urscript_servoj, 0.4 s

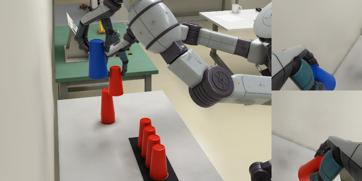R joints 133 32 -77 88 -115 83 -128, 896 -71 319, 1 0 -100, 100 6 1, 51, tips 22 20 153, 30 90 155, 5 92 155. L joints 138 33 -48 63 63 -101 13, 908 301 558, 0 0 -100, -99 14 0, 51, tips 21 -20 153, 30 -91 154, 6 -91 154. Torso joints 272. Base. Camera 657 1653 964, 7 -92 -39, -100 -7 -2
servoj([2.3209, 0.5597, -1.3518, 1.5405, -2.0085, 1.4483, -2.2402]) # right
rq_move(147) # right
set_thumb([0.022, 0.020, 0.153]) # right
set_index([0.030, 0.090, 0.155]) # right
set_middle([0.005, 0.092, 0.155]) # right
servoj([2.4116, 0.5711, -0.8464, 1.0917, 1.0977, -1.7620, 0.2288]) # left
rq_move(147) # left
set_thumb([0.021, -0.020, 0.153]) # left
set_index([0.030, -0.091, 0.154]) # left
set_middle([0.006, -0.091, 0.154]) # left
set_torso([0.272])
set_base([0.000, 0.000, 0.0000])

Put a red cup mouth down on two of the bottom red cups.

servoj([2.3128, 0.4839, -1.3532, 1.6541, -2.0139, 1.4741, -2.1453]) # right
rq_move(178) # right
set_thumb([0.022, 0.026, 0.153]) # right
set_index([0.030, 0.088, 0.155]) # right
set_middle([0.006, 0.089, 0.154]) # right
rq_move(178) # left
set_thumb([0.021, -0.026, 0.153]) # left
set_index([0.030, -0.089, 0.154]) # left
set_middle([0.006, -0.089, 0.154]) # left
